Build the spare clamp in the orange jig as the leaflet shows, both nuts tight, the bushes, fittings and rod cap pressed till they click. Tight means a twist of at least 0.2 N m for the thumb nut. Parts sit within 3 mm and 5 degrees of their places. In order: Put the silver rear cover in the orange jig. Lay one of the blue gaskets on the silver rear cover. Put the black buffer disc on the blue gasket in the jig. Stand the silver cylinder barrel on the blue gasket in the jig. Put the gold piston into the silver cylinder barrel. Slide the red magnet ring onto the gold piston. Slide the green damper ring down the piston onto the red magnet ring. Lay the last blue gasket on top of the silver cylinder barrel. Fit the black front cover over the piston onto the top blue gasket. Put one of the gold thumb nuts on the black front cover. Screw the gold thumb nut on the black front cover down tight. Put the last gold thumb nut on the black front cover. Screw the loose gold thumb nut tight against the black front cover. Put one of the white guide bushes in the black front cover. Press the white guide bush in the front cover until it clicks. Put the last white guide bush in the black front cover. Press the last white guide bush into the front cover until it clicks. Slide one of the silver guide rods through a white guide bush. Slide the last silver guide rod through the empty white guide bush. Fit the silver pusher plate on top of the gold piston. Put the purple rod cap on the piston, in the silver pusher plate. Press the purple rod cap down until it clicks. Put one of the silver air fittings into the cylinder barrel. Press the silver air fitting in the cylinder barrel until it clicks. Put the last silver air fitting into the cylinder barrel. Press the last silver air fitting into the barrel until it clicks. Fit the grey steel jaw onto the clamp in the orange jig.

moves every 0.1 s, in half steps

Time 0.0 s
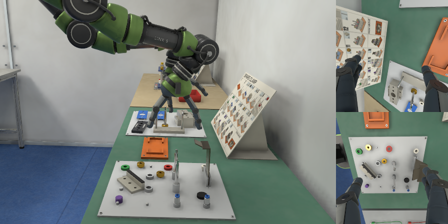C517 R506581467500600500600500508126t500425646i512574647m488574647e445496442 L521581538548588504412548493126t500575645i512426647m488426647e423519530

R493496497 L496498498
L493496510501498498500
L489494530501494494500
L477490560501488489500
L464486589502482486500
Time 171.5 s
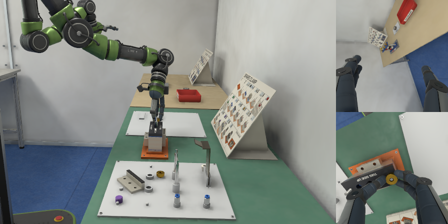C517 R491600542501600500535500594016t500480645i512513646m488514646e418519529 L419535706556550566468587462126t500575645i512426647m488426647e344535619

R498496498500624502500
R497496496500608502500t500515495i500489496m500489496
R497496496500584502500t500514495i500490496
R495496497500552502500
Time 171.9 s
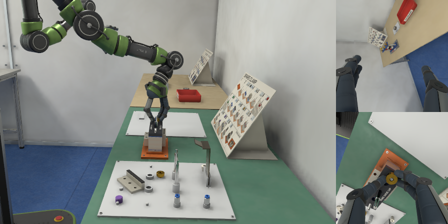C517 R491600542500600500581500559016t500481645i512513646m488514646e428512529 L419535706556550566468587462126t500575645i512426647m488426647e344535619

hold
R496496499500510500500
Rt500514494i500488495m500488495
Rt500516493i500487494m500486494
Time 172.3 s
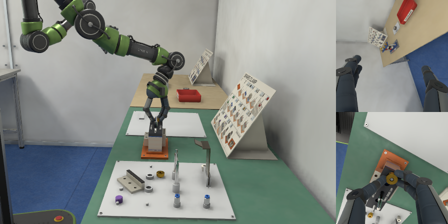C517 R491600542500600500585500553016t500481644i512514646m488514646e429511528 L419535706556550566468587462126t500575645i512426647m488426647e344535619

Rt500518492i500485494m500485493
R498498498t500509497i500492497m500492497
R498498498500496500500t500499500i500500501m500500501
R498496498500490500500t500498500i500501500m500501500
R498492498500480500500t500497500i500503500m500503500
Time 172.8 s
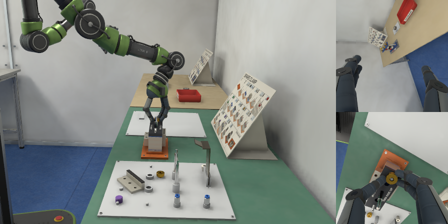C517 R491600542500600500583500555020t500479645i512515647m488516647e429511528 L419535707556550566468587462126t500575645i512426647m488426647e344535619

R498490498500468500500t500497500i500504499m500504499
R498488498500458500500t500495500i500508499m500507499
R498488498500438500500t500497501i500507500m500506500
R498492498500412500500t500500501i500505500
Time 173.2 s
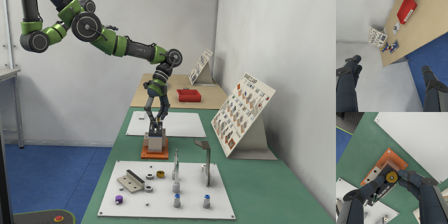C517 R491599542500600500566500575030t500475645i512522646m488522646e426514529 L419535706556550566468587462126t500575645i512426647m488426647e344535619

R496496499500388500500
R496498499500376498500t500501500
R496498499498370498500
R497498496498368498500
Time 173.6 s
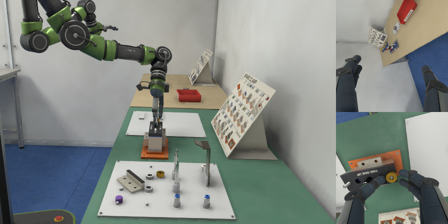C517 R491598542500600501504499600030t500476645i512523646m488523646e415521528 L419535707556550566468587462126t500575645i512426647m488426647e344535619

R497498496498368498500
R497498496498368498500
R497498496500368498500
R498498498500368498500
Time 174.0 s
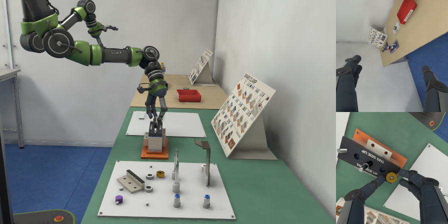C517 R491598542499600500443499582030t500476645i512523646m488523646e402528524 L419535707556550566468587462126t500575645i512426647m488426647e344535619

R498498498500368498500
R498498498500368498500
R500500498500382498500
R501504496502406498500
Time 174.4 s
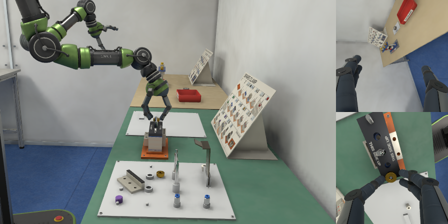C517 R490598542499600499403499523030t500476645i512523646m488523646e393531518 L419535707556550566468587462126t500575645i512426647m488426647e344535619

R502506498502434498500
R500510498502456498500
R500508498502474498500
R498506498
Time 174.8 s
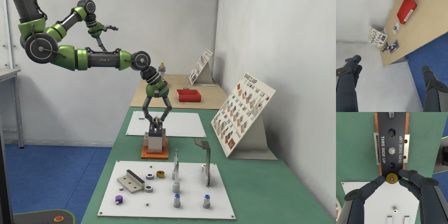C517 R491600542500600500400500491030t500476645i512523646m488523646e391532516 L419535707556550566468587462126t500575645i512426647m488426647e344535619

R498502498
hold
hold
R498498500t500504500i500496500m500496500
R498498500500502500500t500505500m500495500
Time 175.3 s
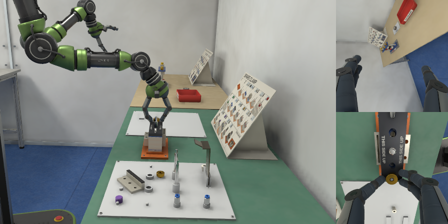C517 R491600542500600500400500490027t500477645i512522646m488521647e391532516 L419535707556550566468587462126t500575645i512426647m488426647e344535619

R498496500500504500500i500496500
Rt500502500i500496500m500495500
R498498498500506500500t500499500i500496500m500495500
R498500498500508500500i500496500m500495500
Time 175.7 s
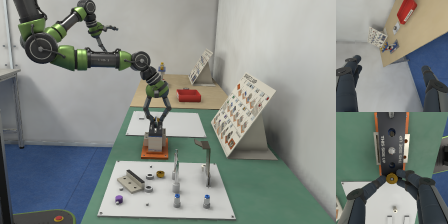C517 R491600542500600500400500493021t500479646i512517646m488516647e391532516 L419535707556550566468587462126t500575645i512426647m488426647e344535619

R498500498500514500500i500496500m500495500
R498500498500524500500i500496500m500501500
R498500498500544500500i500495500m500501500
R500500498500566500500t500501499i500501500m500498499
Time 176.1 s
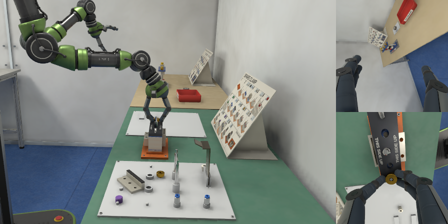C517 R491600542500600500400500509020t500478646i512514647m488516647e391532517 L418535706556550566468587462126t500575645i512426647m488426647e344535619

R500498500500590500500t500510497i500496498m500492497
R500498500500608500500t500518494i500490496m500486495
R500498500500620498500t500522491i500485493m500483493
R498498500498626498500
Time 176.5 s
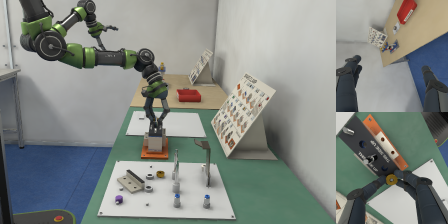C517 R491601542499600501422499563015t500481645i512513646m488514646e397530521 L419535706556550566468587462126t500575645i512426647m488426647e344535619

R498496500498628498500i500486494
R500496500498628500500
R500496500498628500500
R500496500498628500500
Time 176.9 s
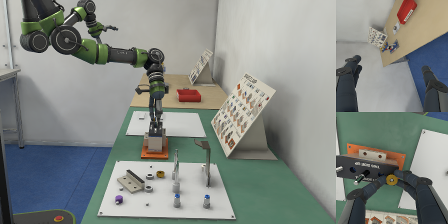C517 R491601542500600501474499596015t500481645i512512645m488514646e408525526 L419535706556550566468587462126t500575645i512426647m488426647e344535619

R500496498500628500500
R500496498500628500500
R500496498500628502500
R498496498500624502500
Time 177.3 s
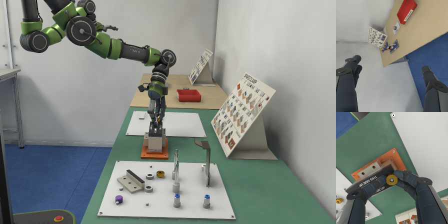C517 R491601542501600500551499586015t500481644i512513645m488514646e421517529 L418535707556550566468587462126t500575645i512426647m488426647e344535619

R498496498500608502500
R498496498500586502500
R497496496500554502500
R497496496502528502500
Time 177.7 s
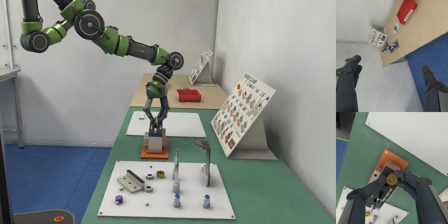C517 R491601542501600499583500556015t500481644i512513646m488514646e428512529 L419535707556550566468587462126t500575645i512426647m488426647e344535619

hold
hold
hold
R498496498502498502500t500514495i500489496m500487495
R498496498502494500500t500505499i500496499m500495499
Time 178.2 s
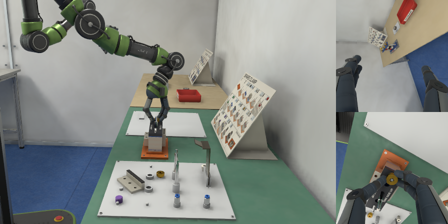C517 R491601542500600499585500553015t500481644i512513646m488514646e429511528 L419535707556550566468587462126t500575645i512426647m488426647e344535619

R497492496502484500500t500499500i500501500m500501500
R497490496500474500500t500498500i500502500m500502500
R497486496500462500500t500497499i500503499m500503499
R498486498500450500500t500496499i500503499m500503499
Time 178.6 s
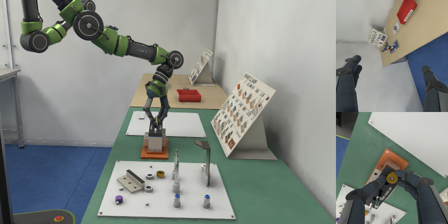C517 R491599542500600499578500563021t500478645i512517647m488517647e427513528 L419535707556550566468587462126t500575645i512426647m488426647e344535619

R498490500500426500500t500497500m500503500
R498494500500400500500t500499500
R498498500500382500500t500501500i500504500m500504500
R496498499500372500500t500501501m500504500
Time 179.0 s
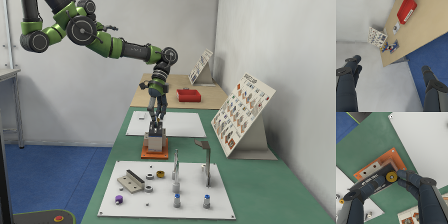C517 R491598542500600501539499592026t500476644i512519646m488520647e420518529 L419535707556550566468587462126t500575645i512426647m488426647e344535619

R496498499498370500500t500500501i500504501
R495498497498368500500
R495498497498368498500
R497498496500368498500
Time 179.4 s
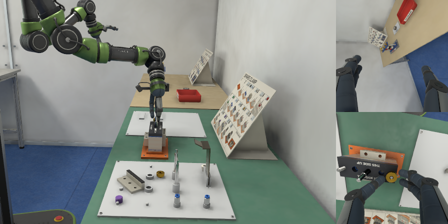C517 R491598542499600501476499597029t500476645i512523647m488523646e407526526 L419535707556550566468587462126t500575645i512426647m488426647e344535619

R498498498500368498500
R498498498500370498500
R497500496500370498500
R499500496502374498500
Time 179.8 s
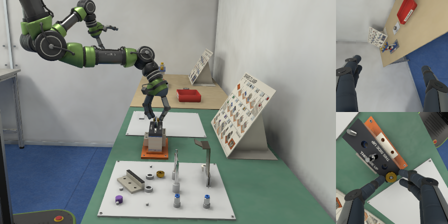C517 R491598542499600500412499548030t500476645i512523647m488523646e396531520 L419535707556550566468587462126t500575645i512426647m488426647e344535619

R499502496502394498500
R502504498501418496500
R502508498501446496500
R500510498502466498500
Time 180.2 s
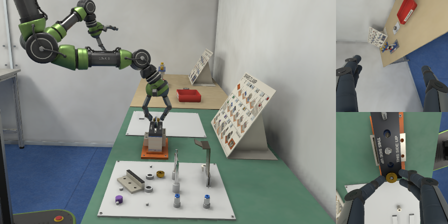C517 R491599542500600500400500502030t500476645i512523647m488523646e391532517 L419535706556550566468587462126t500575645i512426647m488426647e344535619

R500508498502482500500
hold
R498500500500496500500
hold
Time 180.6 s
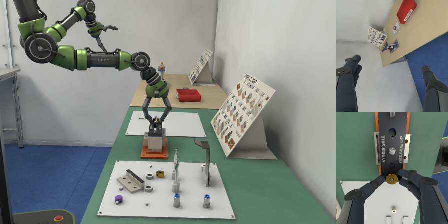C517 R491600542500600500400500490030t500476645i512523647m488523646e391532516 L419535707556550566468587462126t500575645i512426647m488426647e344535619

hold
hold
R498498500500502500500t500505500i500495500m500495500
hold
R498498500500504500500i500495500
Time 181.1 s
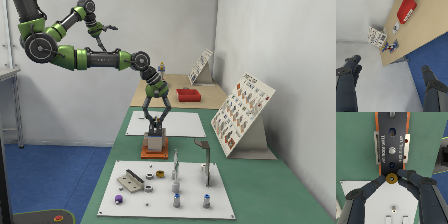C517 R491600542500600500400500491024t500479645i512520647m488520647e391532516 L419535707556550566468587462126t500575645i512426647m488426647e344535619

R498500498500504500500t500499500i500495500m500495500
R498500498500506500500t500499500i500495500m500495500
R498500498500508500500i500495500m500495500
R498500500500514500500i500500499m500495500
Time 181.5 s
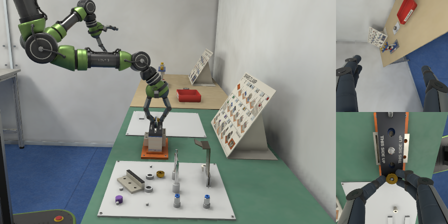C517 R491600542500600500400500494020t500478646i512516647m488515647e391532516 L419535707556550566468587462126t500575645i512426647m488426647e344535619

R500500500500524500500t500505499i500497499m500497499
R500500498500544500500t500513495i500491496m500492496
R500498498500566500500t500519492i500485494m500488494
R498498498500590500500t500514495i500488496m500490496
